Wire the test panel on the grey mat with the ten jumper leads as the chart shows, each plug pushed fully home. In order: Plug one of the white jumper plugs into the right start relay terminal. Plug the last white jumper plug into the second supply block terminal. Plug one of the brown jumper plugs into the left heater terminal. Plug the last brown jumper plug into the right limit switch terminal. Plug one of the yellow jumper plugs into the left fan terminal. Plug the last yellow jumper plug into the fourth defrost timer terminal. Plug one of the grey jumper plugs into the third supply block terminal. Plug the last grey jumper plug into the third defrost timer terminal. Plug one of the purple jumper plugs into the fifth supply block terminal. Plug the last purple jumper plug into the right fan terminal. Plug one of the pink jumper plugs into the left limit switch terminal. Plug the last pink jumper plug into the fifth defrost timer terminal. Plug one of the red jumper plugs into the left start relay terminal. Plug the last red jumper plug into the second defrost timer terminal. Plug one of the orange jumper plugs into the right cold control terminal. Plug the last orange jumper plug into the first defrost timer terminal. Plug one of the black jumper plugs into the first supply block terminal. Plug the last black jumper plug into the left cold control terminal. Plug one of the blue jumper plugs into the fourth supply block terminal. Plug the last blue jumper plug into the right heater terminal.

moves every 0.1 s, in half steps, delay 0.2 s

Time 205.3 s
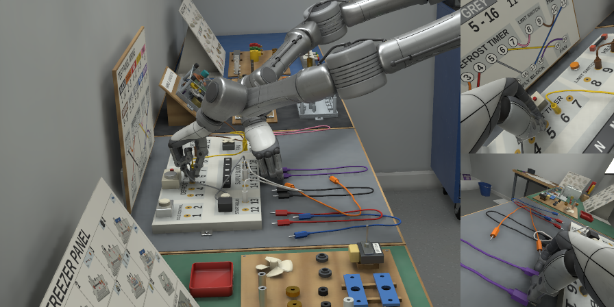C520 R521678702526597502508500400002t517535622i519559623m507547579r489544571e560596782 L467666690502600506596499473000t517460634i517438636m507451568r489454560e559591629

Rt500505499 Lt505463481
Rt500505499 Lt505463481
Lt505463481
Lt505463481
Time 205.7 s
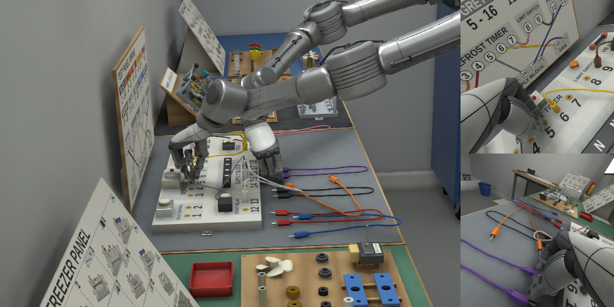C520 R521678702526597502508500400001t517535622i519559623m507547577r489544568e560596782 L467667690503600506596499473000t517460634i517438636m507451568r489454560e560592629

R502498501 L503508499t502479492i504522491
R502492501 L503502499t500498499i500502499
R502484501t500505499 L503498497t500501500i500499500
R502478501t500505499m500500499r500500499e496484500
R503472499501502498500t500506498i501495498m500501498r500501498 L504496500i500499500
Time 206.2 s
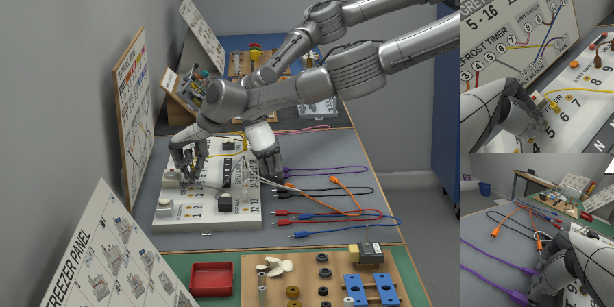C520 R521677702526597502508500400000t517536622i520558623m507547576r489544568e560595783 L467667690503600506596499473000t517461634i517438636m507451568r489454560e560592629

R503472499501508492500t500507498m500500497r500501497 L506492502t500500499
R502470501499516487500t500508498i501493497m500500497r500501497 L506486507t499503499i499496499
R499466502498520482500t500508497i501492496m500500497r500501497 L508476514t499508500i499493499m500501505r500502505
R498464499498524478500t500509497i501491496m500500497r500501497 L509462521t499506500m500501504r500503507
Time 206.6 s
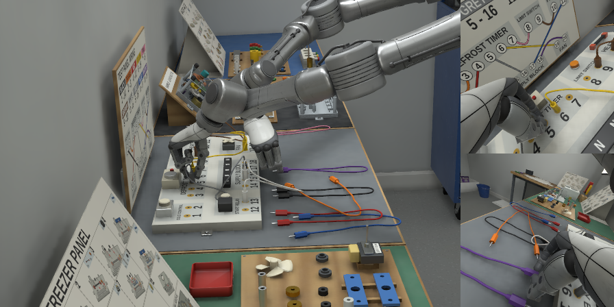C520 R521673702528596502505501400000t517536622i520558624m507547574r489545566e559592784 L467667690503600506596499473003t516462634i517435636m507451568r489454560e560592628

R499462497499526476500t501510496i502490495m500500497 L510448523i500498500m500501508r500502508e491472507
R501460498497528475500t501510496m500501497r500501498 L519440518504498501500m500500505r500501506e496470488
R501460498495528474500t501510496 L533438502511494504500m499499504r500500504e506478455
R501460496493528474500t501510496 L556440483519490507500m499500502
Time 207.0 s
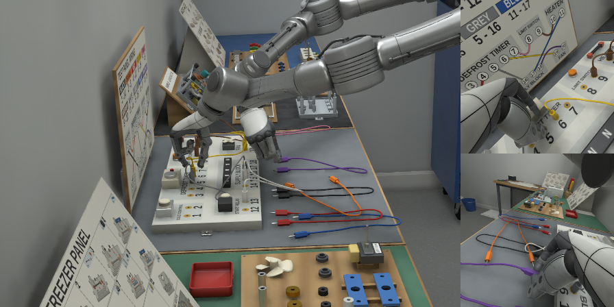C520 R521665701543590495488500401000t517537622i519558624m507547570r489546562e559590786 L468659693503600506596499473012t515469634i516429635m507453573r489457567e559587628

R502460494492528476500t501510496m500501499 L582442470526488510500m500500502
R503462493492528476500t501510496e506498517 L600444463531484514500m500500502
R505462491490528477500t501510496r500500499e502496516 L607448462533482515500m500500502
R503464493487528478500t500510496 L611452463533482515500m500500502
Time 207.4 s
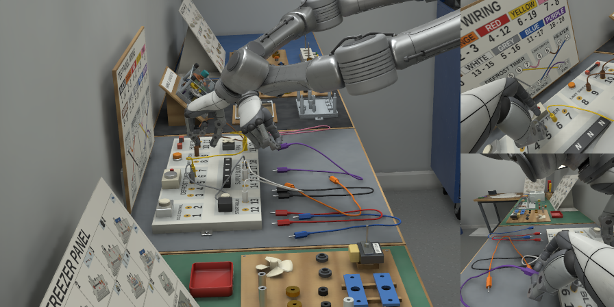C520 R521656700556580480467500406000t517537622i520558624m507548568r489547561e560588791 L479646692496598518598508480012t515469634i517430635m507453577r489457571e565586610

R505466491485528477500t500512496i502489494 L612458466531482514500
R506466490485530477500t500513495i502488493 L613462468531480514500m500500501
R508468486484528479500t501515494i503487492 L614466471530478516500e592564443
R510472485484526481500t501517493i503485491 L613472473528478517500e591566458
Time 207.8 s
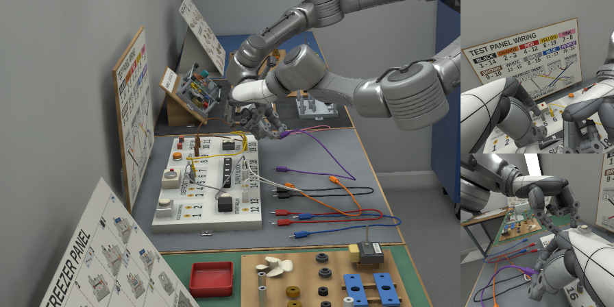C520 R522648697563567461448500415000t517537622i519558624m507549568r489547560e562587797 L502635684479590539597523498012t515469634i517430635m507453580r489457571e583596588

R512478481483526483500t501519492i504483489 L613480479528478517500e592572473
R513486482484522485500t501520491i504481488e515528517 L594492489525480514500
R515496484487518489500t501521491e517536513 L558512505518484509500
R510500491492512493500t501521490i504480487e514528509 L524522516509490505500
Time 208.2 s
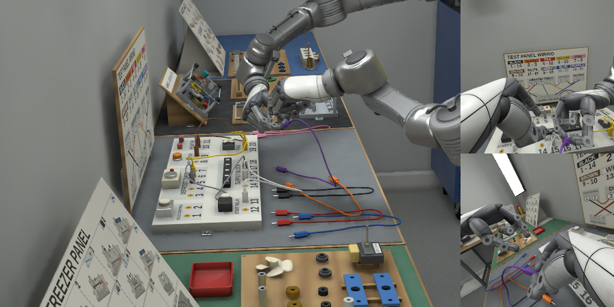C520 R523641692562552441431500427000t517537622i520558624m507549568r489547560e564588803 L525627679461576551592534520011t515469634i517430635m507453580r489457571e603610578

R505500498495506496500t501521491e506514502 L508516514
Rt501521491
Rt502521491 Lt500499501
R504498500t502521490 L504498500
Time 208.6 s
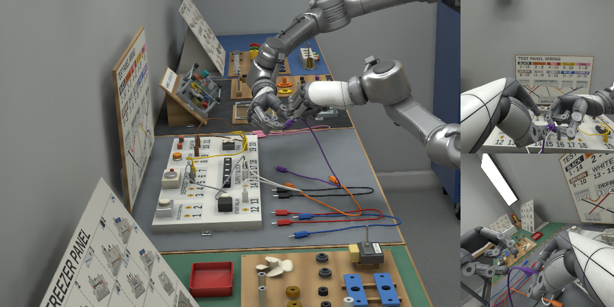C520 R525641690559544433425500434000t517537622i520558624m507549568r489547560e566593805 L532630680453570554588536530012t515469634i517430635m507453580r489457571e610621580

Rt502521490
Rt502521490
R503498503t502521491 L501500503
R503498503t502521491
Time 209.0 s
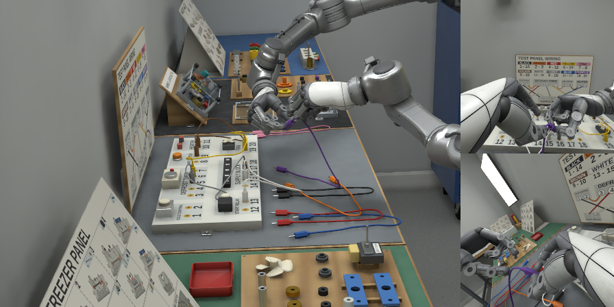C520 R525641689559544432425500434000t517537622i520558624m507549568r489547560e567593805 L533630680453570554588536530011t515468635i517430635m507453580r489457571e611621580

Rt502521491 L503498503
Rt502521490
Rt502521490 Lt500500499
Rt502521490
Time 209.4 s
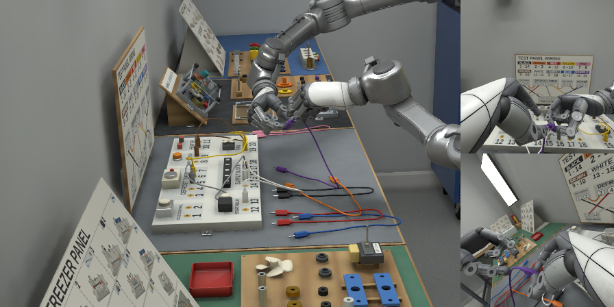C520 R525641690559544432425500434000t517537622i520558624m507549568r489547560e567593806 L533630680453570554588536530011t515468635i517430635m507453580r489457571e610621580

Rt502521491
Rt502521491
Rt502521491
Rt502521490 L501500503
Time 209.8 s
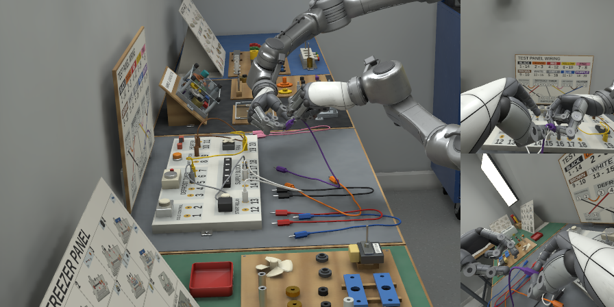C520 R525641690559544432425500434000t517537622i520558624m507549568r489547560e567593806 L533630680453570554588536530011t515468634i517430635m507453580r489457571e610621581

Rt502521490 L497506514501496498500
Rt502521490 L494516528499492497500
Rt502521491 L488522532496492499500
Rt502521491 L485524528
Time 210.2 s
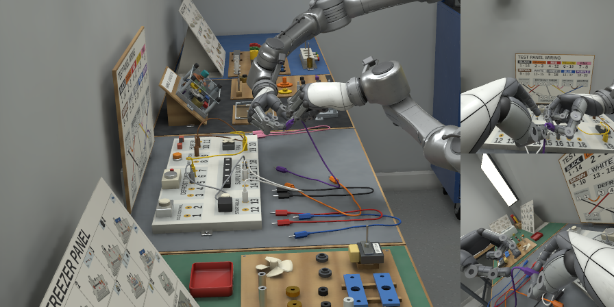C520 R525641690559544432425500434000t517537622i520558624m507549568r489547560e567593806 L532631682452570553588535532011t515469634i517430635m507453580r489457571e610622582

Rt502521491 L487520518t500499500
Rt502521491 L491514512t500499501
Rt502521491 L498506506
Rt502521490 L501502503
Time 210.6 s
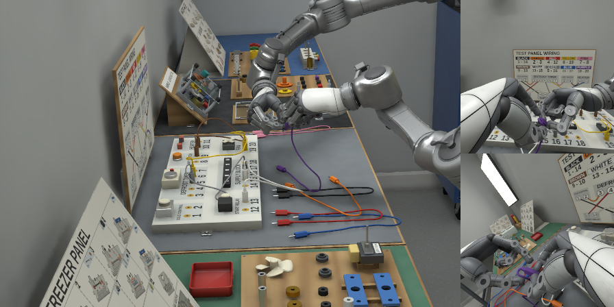C520 R525641690559544432425500434000t517537622i520558624m507549568r489547560e567593806 L529636687451571551587535534012t515469634i517430635m507453580r489457571e606628589

Rt502521490
Rt502521491
Rt502521491
Rt502521491 Lt500498499
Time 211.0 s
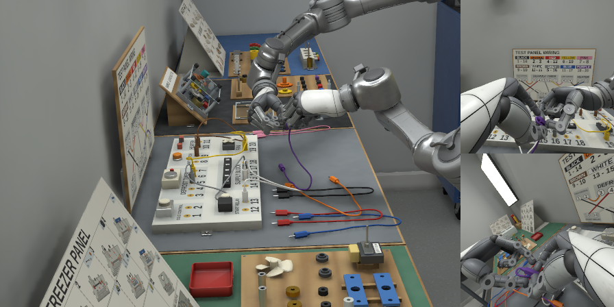C520 R525641690559544432425500434000t517537622i520558624m507549568r489547560e567593806 L528637687451571551587536534011t515469635i517430635m507453580r489457571e606629590

Rt502521491 Lt501495499i500501500
Rt502521490 Lt501494500i500504501
Rt502521490 Li500504500
Rt501521491 Lt501495500i500506500
Rt501521491 Lt501493499i501508499
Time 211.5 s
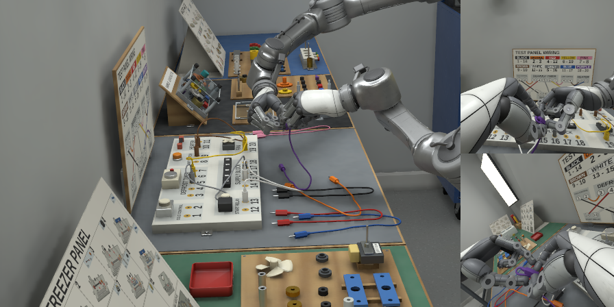C520 R525641690559544432425500434000t517537622i520558624m507549568r489547560e567593806 L528637687451571551587536534008t516466635i517431636m507453580r489457571e606629590

Rt501521491 Lt501493499
Rt501521491 Lt500498499i501508499
Rt501521491
Rt501521491 Lt501491498i501507498
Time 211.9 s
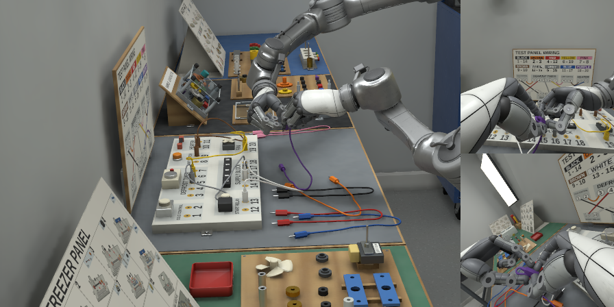C520 R525641690559544432425500434000t517537622i520558624m507549568r489547560e567593806 L528637687451571551587536534004t516464635i517436636m507453580r489457571e606629590

Rt501521491 Lt502478493i503518492m500500497r500500498
Rt501521490 L501500503t502485496i503515495m500500499r500500499
Rt501521490 Lt503474489i505527488m500500497r500500497
Rt501521491 Lt505462481i508538479m500500497r500500497
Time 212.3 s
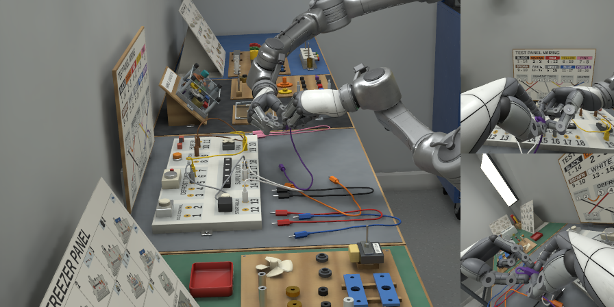C520 R525641690559544432425500434000t517537622i520558624m507549568r489547560e567593806 L528637687451571551587536534001t516463635i517438636m507453578r489457570e606629590

Rt501521491 Lt505463482i508539479m500500497r500500497
R504498500t501521491 Lt505464482m500500497r500500497
Rt501521490 Lt504465483m500500497r500500497
Rt501521490i504480487 Lt504465483i508540478m500500497r500499497
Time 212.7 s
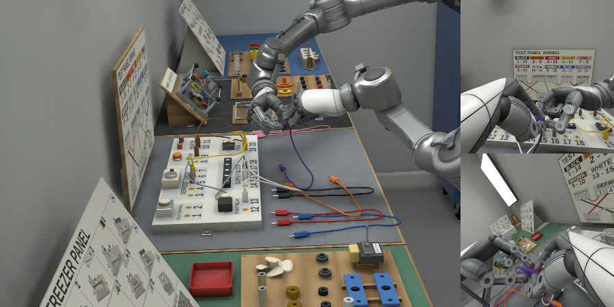C520 R525641690559544432425500434000t518538622i520558624m507549568r489547560e567593806 L529637688451571551587535534000t517461634i517437636m507453576r489457567e606629590

Rt501521490 Lt504465483m500500497r500499497
Rt501521490 Lt504465483m500500497
Rt501521490 Lt504465483m500500497r500499498
Rt501521490 Lt504465483i508540478m500500497
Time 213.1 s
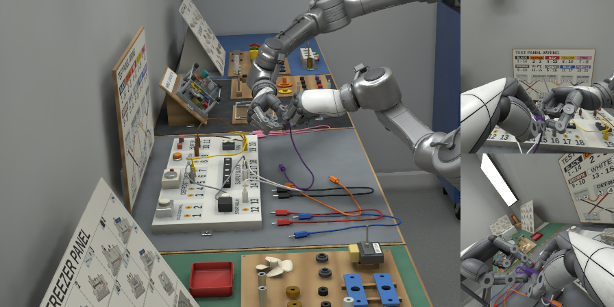C520 R525641690559544432425500434000t518538622i519558624m507549568r489547560e567593806 L529637688452571551587535534000t517460634i517437636m507452572r489456562e606629590

Rt501521490 Lt504465483m500499498r500499499
Rt501521491 Lt504465483r499499499
Rt501521491 Lt504465483
Rt501521490 Lt504465483
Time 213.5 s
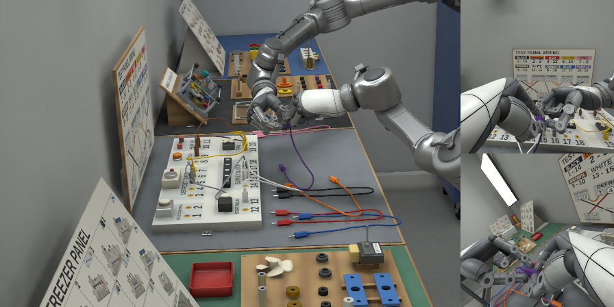C520 R525641690559544432425500434000t518538622i519558624m507549568r489547560e567593806 L529637687452571551587535534000t517460634i517437636m507452568r489454561e606629590

Rt500512496i502488494 Lt504465482
Rt500501500i500499500 Lt504465482
Rt500499500i500501500 Lt504465483
Lt504465483
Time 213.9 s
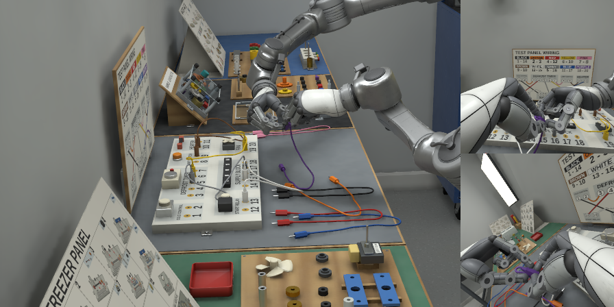C520 R525641690559544432425500434000t518538622i519558624m507549568r489547560e567593806 L529637688452571551587535534000t517460634i517437636m507451568r488454560e606629590

Rt500498500i500500499 Lt504464482
Rt500498500i500500499 Lt504464482i508540478
Rt499495500i500503499 Lt504465483
Rt499491500i499510499m500499505r500498505 Lt505465483
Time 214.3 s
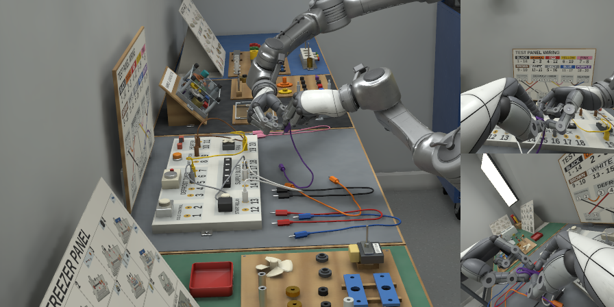C520 R525641690559544432425500434003t517536622i519561625m507549568r489547560e567593806 L528637687451571551587535534000t517460634i517440636m507451568r488454560e606629590

Ri499512499m500498508 Lt505465482
Rt500497500m500498508r500499506 Lt505464482i508539478
Rt500501500i499501500m499500506r500499506 Lt505464482
Rt501503500i500498501m499500504r500499505 Lt505464482
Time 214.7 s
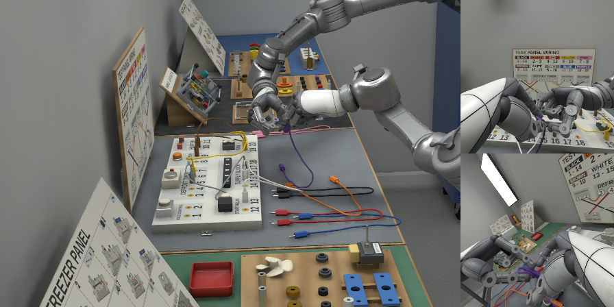C520 R525641690559544432425500434015t516528622i518572623m507547574r489545565e567593806 L528637688451571551587535534000t517460634i518439636m507451568r488454560e606629590

Rm500500503r500499504 Lt504464482
Rt500501500 Lt504464482
R499498504 Lt504464482
R494496510 L504496500t504464482
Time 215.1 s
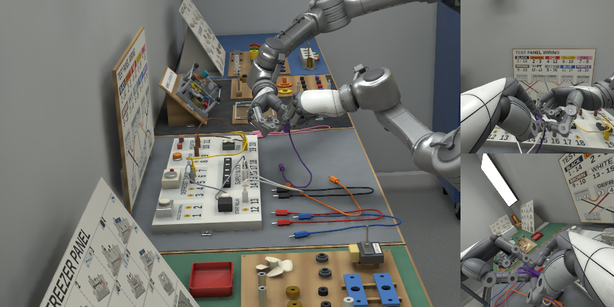C520 R525641690559544432425500434012t516531622i518572624m507547579r489543571e567593806 L528637688451571551587535534000t517460634i517439636m507451568r488454560e606629590

R485490522 L505494498t504464482
R470484538 Lt504464482
R466476549503496503500 Lt504464482
R471466553505490508500 Lt504464482
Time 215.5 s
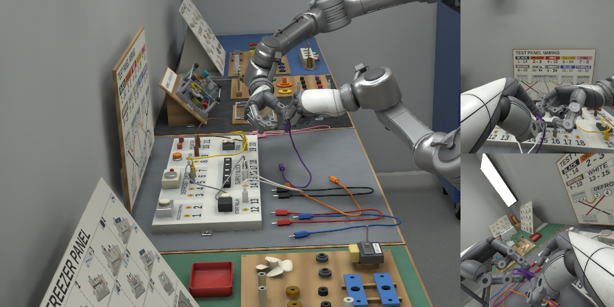C520 R522639693559544432425500434012t516531622i518571624m507547580r489543571e567593806 L529636687451571551587535534000t517460634i517439636m507451568r488454560e606628590

R482448557509484514500 L499490504498502499500t504464482
R496430565515474523500e493438519 L495474509493504495500t504464482e461470500
R506416573515468529500e497428525 L482468525485508490500t504464482
R511408577514464531500 L459476551474512484500t504464482
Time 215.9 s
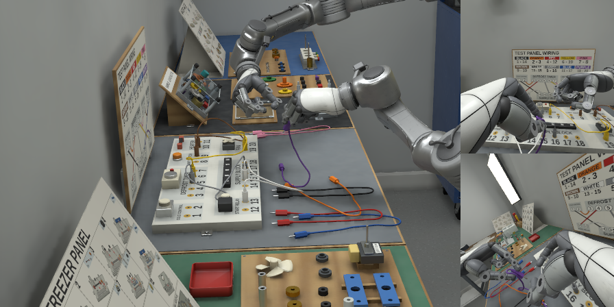C520 R517631705561552440431498428012t516531622i518571624m507547580r489543571e567589810 L528635688452572551588535533000t517460634i517439636m507451568r488454560e606628590

R515408579511464532500 L442492572468516477500t504464482
R519410578509464533500 L432510583463516473500t504464482
R524410578503462536500e515448527 L431526585461514474500t504464482e396438599
R528410577502460535500e517452528 L435536580463514475500t504464482e410440607
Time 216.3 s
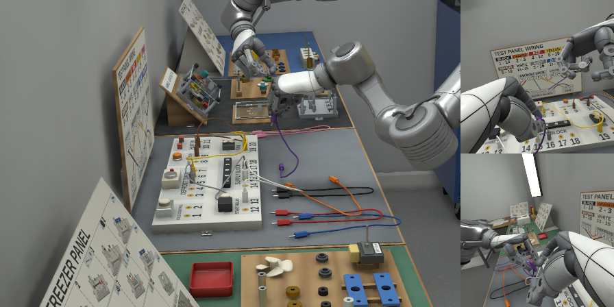C520 R518613723558572461453491412012t516531622i518571624m507547580r489543571e569574817 L518633699468586539595527518000t517460634i517439636m507451568r488454560e587618598

R530418574499462532500e517462524 L442548574463512473500t504464482
R528434566496466528500 L448558563464508476500t504464482
R524456554497474520500 L459562551469506480500t504464482
R517482534498484510500 L473558532478504485500t504464482
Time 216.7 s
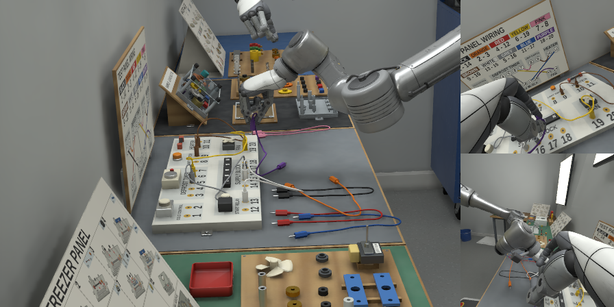C520 R523596740545586475481482403012t516531622i518571624m507547580r489543571e574563825 L505644715490598515599510503000t517460634i517439636m507451568r488454560e567606621

R511500515499492504500 L485554516486502492500t504464482e495498552
R506504502 L494544504t504464482
L501532498500500500500t504464482
L503516499t504464482
